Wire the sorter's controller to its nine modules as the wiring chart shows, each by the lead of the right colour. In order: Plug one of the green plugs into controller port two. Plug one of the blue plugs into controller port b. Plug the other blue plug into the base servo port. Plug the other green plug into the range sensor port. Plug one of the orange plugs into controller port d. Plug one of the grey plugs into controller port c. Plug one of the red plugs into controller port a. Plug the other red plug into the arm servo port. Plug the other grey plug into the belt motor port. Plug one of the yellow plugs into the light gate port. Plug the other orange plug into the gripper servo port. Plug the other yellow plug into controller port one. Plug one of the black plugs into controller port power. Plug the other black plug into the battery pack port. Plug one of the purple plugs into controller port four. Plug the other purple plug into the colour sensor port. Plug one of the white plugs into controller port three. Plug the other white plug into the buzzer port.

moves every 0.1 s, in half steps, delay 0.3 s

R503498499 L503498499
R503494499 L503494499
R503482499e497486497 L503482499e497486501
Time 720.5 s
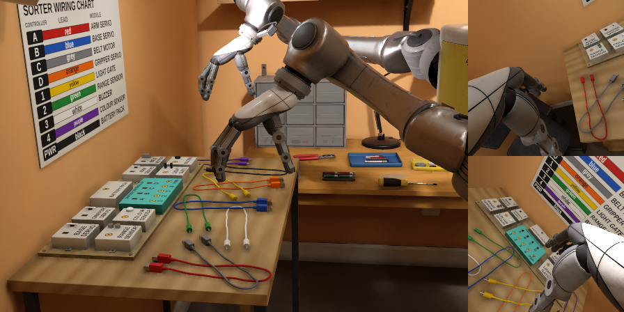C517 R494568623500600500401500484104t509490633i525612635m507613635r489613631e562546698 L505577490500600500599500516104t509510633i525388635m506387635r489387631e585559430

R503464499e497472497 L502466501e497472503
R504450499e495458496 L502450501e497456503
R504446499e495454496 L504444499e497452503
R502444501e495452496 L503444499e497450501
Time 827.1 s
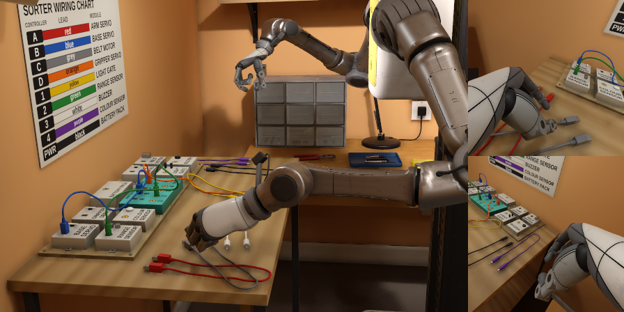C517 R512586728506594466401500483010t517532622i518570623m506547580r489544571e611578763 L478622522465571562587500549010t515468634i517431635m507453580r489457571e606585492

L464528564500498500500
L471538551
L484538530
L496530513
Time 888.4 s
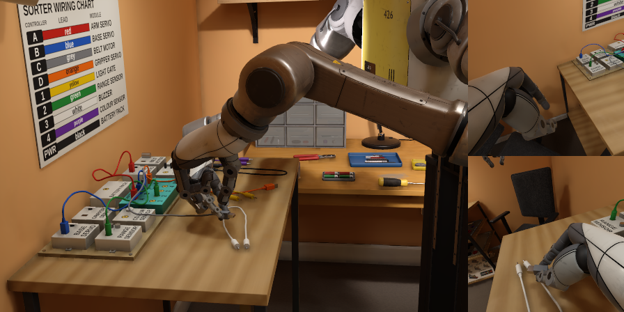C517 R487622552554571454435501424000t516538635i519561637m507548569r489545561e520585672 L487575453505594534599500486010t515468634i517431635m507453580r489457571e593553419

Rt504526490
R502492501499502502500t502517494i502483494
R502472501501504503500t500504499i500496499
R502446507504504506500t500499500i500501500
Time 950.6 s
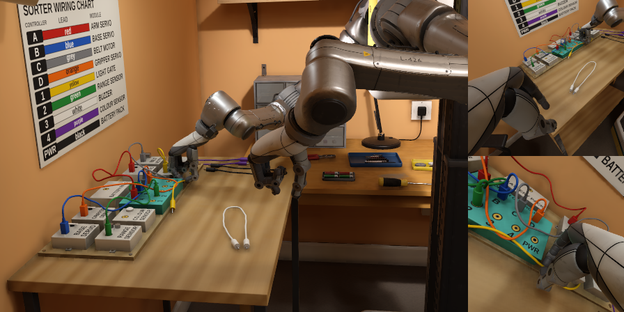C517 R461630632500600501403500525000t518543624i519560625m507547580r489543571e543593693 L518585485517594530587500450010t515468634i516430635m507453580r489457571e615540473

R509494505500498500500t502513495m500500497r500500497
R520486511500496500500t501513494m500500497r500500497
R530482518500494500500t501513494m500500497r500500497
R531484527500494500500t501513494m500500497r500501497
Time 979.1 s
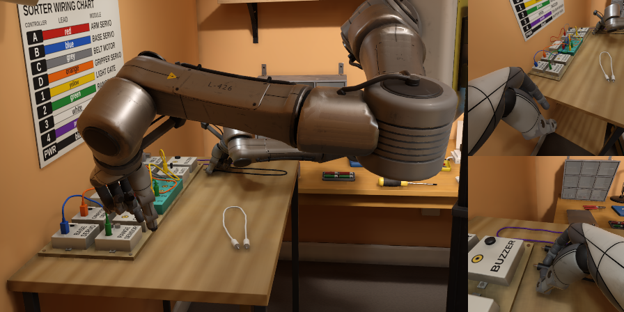C517 R477635668448584517531500595000t518540622i519562623m507547576r489543568e582606638 L461585458527594521561500421010t515468634i516430635m507453580r489457571e546540410

R502460501t501514495m500500497r500501497
R500460500t501514494m500500497r500501497
R502470501t501514494m500500497
R502484501t501514494m500501498r500501498
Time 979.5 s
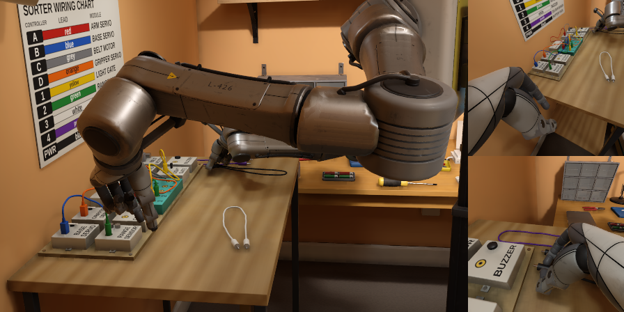C517 R477631668448584517530500595000t518540622i519562623m507547572r489544564e582605639 L461585458527594521561500421010t515468634i516430635m507453580r489457571e546540410

Rt501514495m500501498
Rt501514495r500502499
Rt501514494
R500492500499492497500t501514494
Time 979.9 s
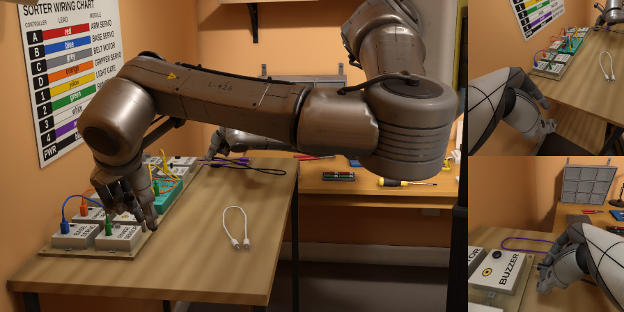C517 R477625668448584517530500595000t518540622i519562623m507548569r489545561e580605639 L461585458527594521561500421010t515468634i516430635m507453580r489457571e546540410

R498482499497480491500t501514494
R496472499497468482500t501513495e496484537
R494464498497458476500t501513495e493476548
R493458496499452472500t501515494i503485492e488470551
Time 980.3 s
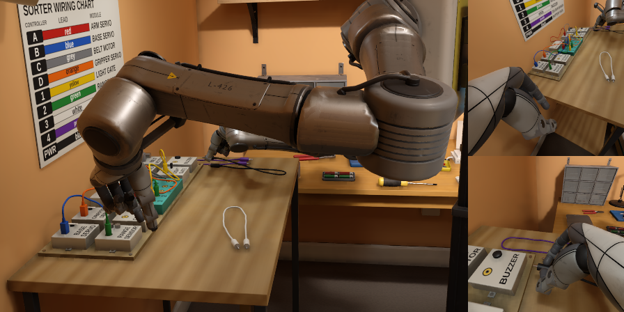C517 R477625668448584516530500595000t518540622i519562623m507549568r489547560e580605639 L461585458527594521561500421010t515468634i516430635m507453580r489457571e546540410

R491454495499448470500t501515494e483464551
R490456492503448472500t502518492i503483490e480460548
R489458490505448472500t502521490i502480488e479458546
R489460488509448473500t502524488i503478486
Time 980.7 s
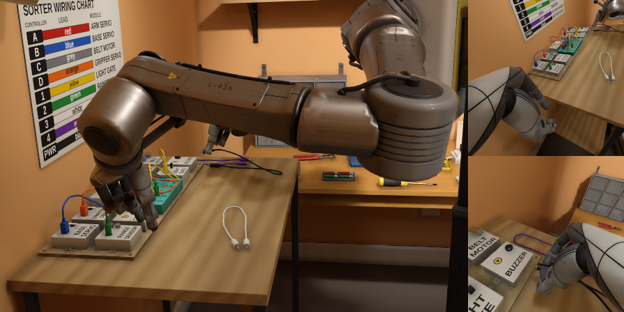C517 R475619667460592501502499600000t518540622i520562623m507549568r489547560e579600648 L461585459527594521561500421010t515468634i516430635m507453580r489457571e546540410

R488460486511448474500t503527487i506475484
R485462480512448475500t503529484i506473481
R483466475514448475500t503529484
R482470471518448478500t503529484i506474482
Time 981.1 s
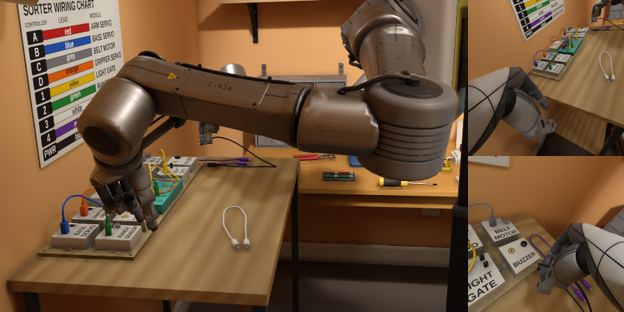C517 R474612665478597494469499595000t518540622i519561623m507549568r489547560e575592658 L461585458527594521561500421010t515468634i516430635m507453580r489457571e547540410

R481474469519448479500t503529484e470454522
R482478465521448482500t503529484e470456520
R483484463522450484500t503529484
R481488460525448487500t503529484
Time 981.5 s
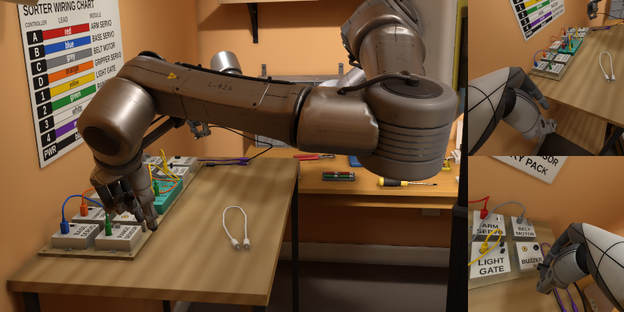C517 R470604660500600502433498574000t518540622i519561623m507549568r489547560e569583663 L461585458527594521561500421010t515468634i516430635m507453580r489457571e547540410

R481492460525448489500t503529484
R483496461526448492500t503529484
R484498459527450494500t503529484
R486500460528450499500t503529484
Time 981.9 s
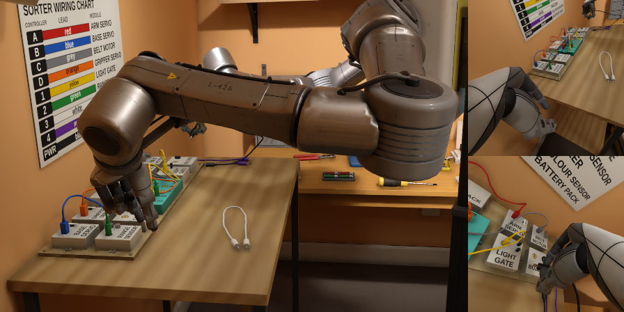C517 R466601653508597521410498544000t518540622i519561623m507549568r489547560e564575666 L461585458527594521561500421010t515468634i516430635m507453580r489457571e547540410

R486500460527448500500t503529484
R487502462527448502500t503529484e499480515
R489502463526448504500t503529484e501480517
R489502463525450508500t503529484e505484516
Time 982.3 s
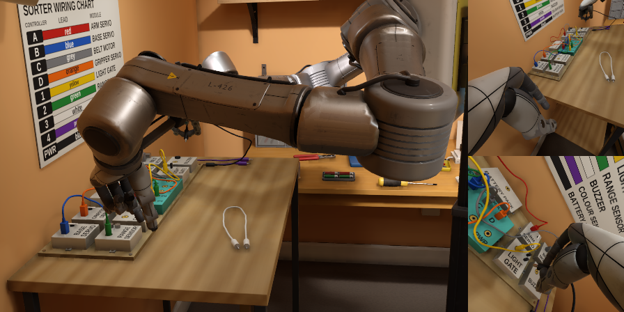C517 R463600646503592540401498513000t518540622i519561623m507549568r489547560e561571667 L461585458527594521561500421010t515468634i516430635m507453580r489457571e547540410

R490506465526450511500t503529484
R490508465525448512500t503529484
R492512466522448516500t503529484
R490520467520450517500t503529484
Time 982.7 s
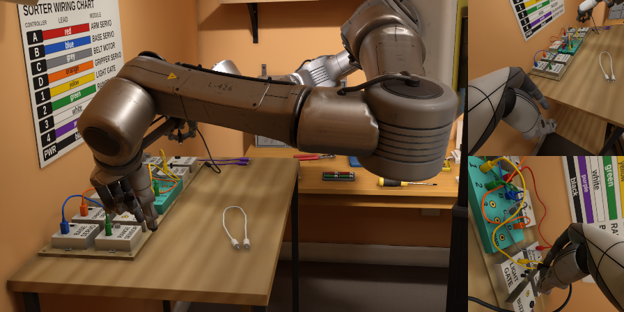C517 R458601638481580556404497471000t518540622i519561623m507549568r489547560e561567671 L461585458527594521561500421010t515468634i516430635m507453580r489457571e547540410

R488534467519454519500t503529484
R488550467515460518500t503529484
R490566474510468514500t503529484
R494566481507476511500t503529484
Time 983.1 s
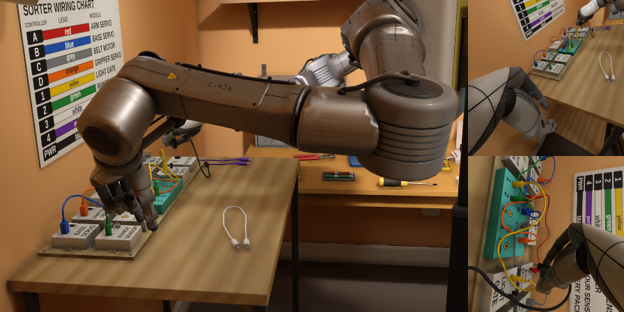C517 R454603630453567558421497439000t518540622i519561623m507549567r489547560e564567673 L461585458527594521561500421010t515468634i516430635m507453580r489457571e547540410

R499556491504482508500t503529484
R501536496503488505500t503529484
R503516499t503530484i506473481
Rt504528486i506474483
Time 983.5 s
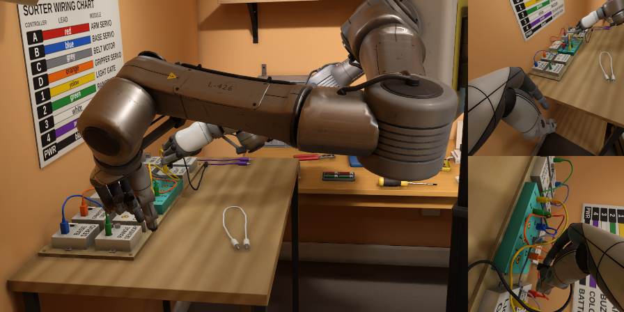C517 R451614624434556550438497422000t518540622i519561623m507549567r489547560e568575670 L461585458527594521561500421010t515468634i516430635m507453580r489457571e547540410

R504498501497500501500t502523489i504479487m500501499r500500499
Rt502518492i503483491m500501498r499501498
Rt501514494i502487493m500500499r499501499
R502498501t501514494
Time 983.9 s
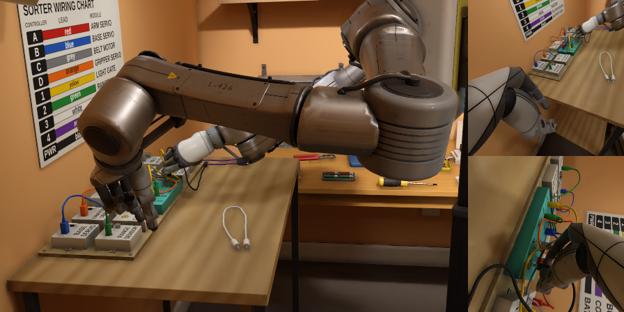C517 R451619623430554548442497419000t518540622i519561623m507549567r489547560e570578669 L461585458527594521561500421010t515468634i516430635m507453580r489457571e547540410

Rt501515494m500500501r500500501
Rt502515494m500500501
Rt502515494
Rt502515494
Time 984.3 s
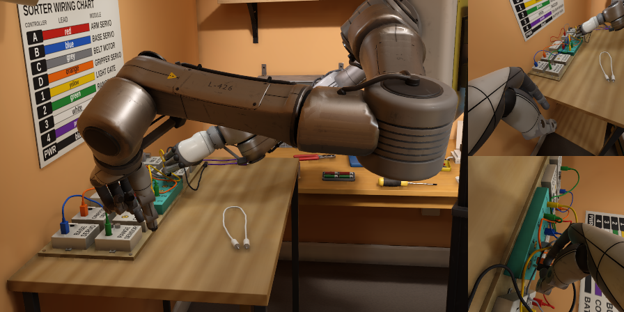C517 R451619623430554547442496419000t518540622i519561623m507549566r488547559e571579669 L461585458527594521561500421010t515468634i516430635m507453580r489457571e547540410

Rt502515494r500499500
R502502501503500503500t502515494
R502504501505500504500t502515494
R504506499t502515494
R504504501t502515494
R504508501t502515494
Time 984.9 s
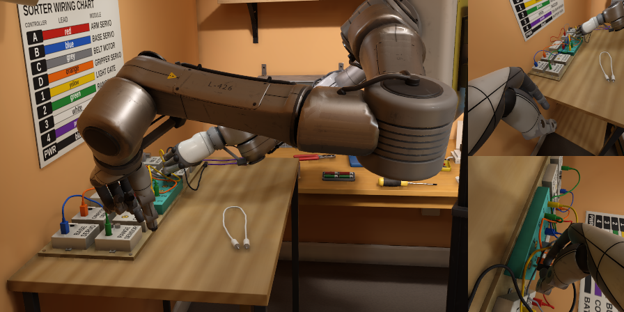C517 R450619623430553547442496419000t518540622i519561623m507549567r489547560e571579669 L461585458527594521561500421010t515468634i516430635m507453580r489457571e547540410

R502508501t502515494
Rt502515494i503486493
Rt502519492i504483491
Rt502522490i504480488
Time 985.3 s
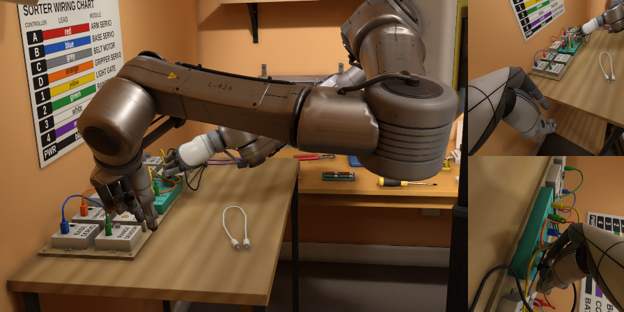C517 R451621623429552548442497419000t518540622i519561623m507549567r489546560e572581667 L461585458527594521561500421010t515468634i516430635m507453580r489457571e547540410

Rt503525488i505478486
R502504501t504529485i506474482
R501508503499500497500t504530484i506473481
R501512503497500495500t504530484
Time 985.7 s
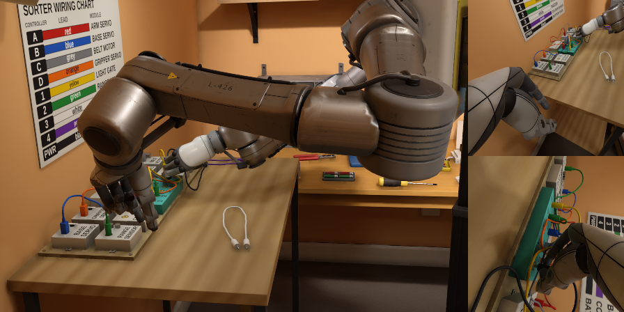C517 R451621623429552548442497419000t518540622i519561623m507549567r489546560e572581667 L461585458527594521561500421010t515468634i516430635m507453580r489457571e546540410

R501516503t504530484
R499518502t504530484e495502496
R499522502t504530484
R499524504t504530484
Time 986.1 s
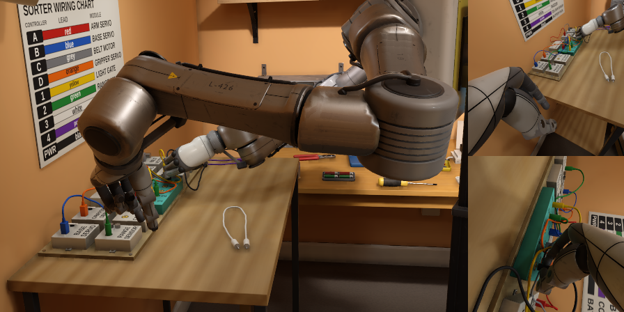C517 R450622623430553548442497419000t518540622i519561623m507549567r489546560e571581667 L461585458527594521561500421010t515468634i516430635m507453580r489457571e546540410

Rt504531484
R501518504t504531485
Rt504531485
Rt504531485
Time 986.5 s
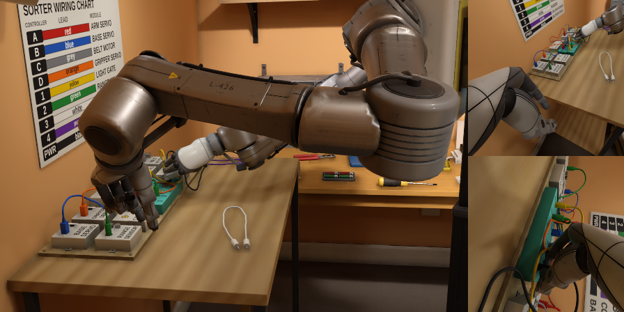C517 R450624623430553548442497418000t518540622i519561622m507549567r489546560e571581667 L461585458527594521561500421010t515468634i516430635m507453580r489457571e546540410

Rt504529486i506474483m500500501r500500501
Rt502519491i504483490m500499504r501499504
Rt500503498i501499498m500500507r501497507
Rt499493500i499508501m500499508r500499506
Rt499492501i499510502m500499505r500499506
Rt498491502i498510503m500500503r500499505
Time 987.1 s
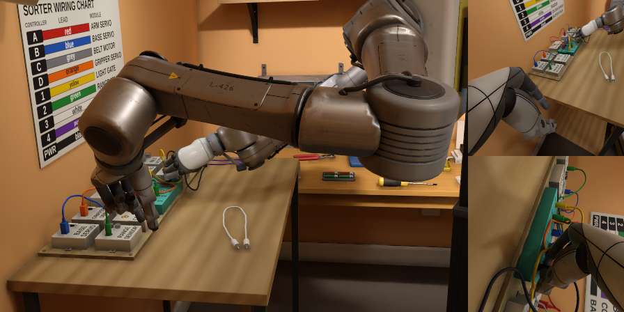C517 R450624623430553548442497418000t518539622i519561622m507548570r489546562e571581667 L461585458527594521561500421010t515468634i516430635m507453580r489457571e546540410

Rt499492502i499509502m500500502r500499504
Rt499493502m500500502
R504502499t499494502m499500502
R515484494t499497502i500499500m499499503
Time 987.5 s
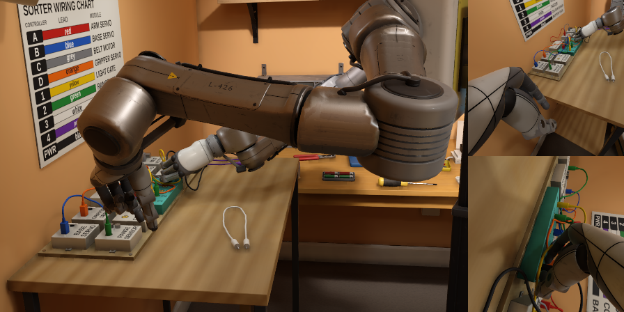C517 R450625624430554547442497418008t517534621i518569623m507548576r489543570e571582666 L461585458527594521561500421010t515468634i516430635m507453580r489457571e546540410

R523458488t500505499i501492497m500499500r500500498
R526418485t501514496i502486495m500500497r500500497
R523392487t500501500i500500501m500500499r500500499
R521378492i499504502m500500502r500500502e477418545
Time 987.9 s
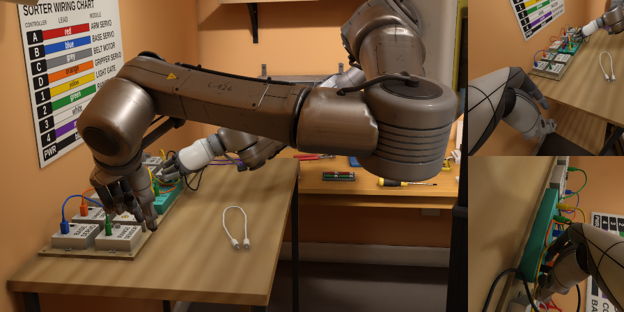C517 R451623623430554548442497419014t516530623i518572624m506547579r489543571e571581667 L461585459527594521561500421010t515468634i516430635m507453580r489457571e546540410

R522382503499502497500e479412544
R531392523494510492500
R543410537489518484500
R549434550481526475500
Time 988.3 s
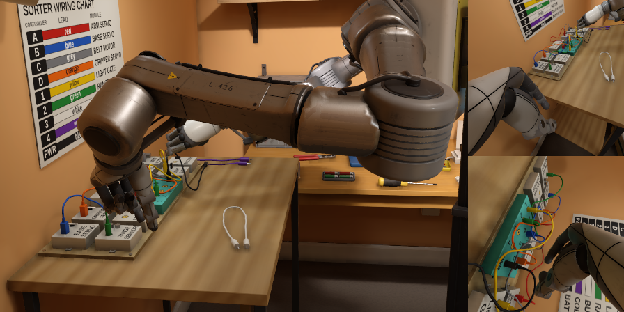C517 R456602621430553548442497418008t517533622i518569623m507547579r489543571e569570675 L461585458527594521561500421010t515468634i516430635m507453580r489457571e547540410

R550454554474532470500
R550468558470536469500
R553476564468538470500e529450535
R554478566465538472500
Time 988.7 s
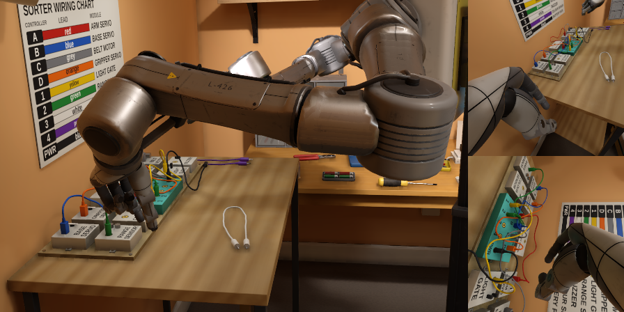C517 R463587627441564550434497425010t517532622i518569623m507547580r489544571e569554684 L461585458527594521561500421010t515468634i516430635m507453580r489457571e547540410

R554480568464538476500
R555480569463538477500
R555482569463538479500
R555484569459536483500
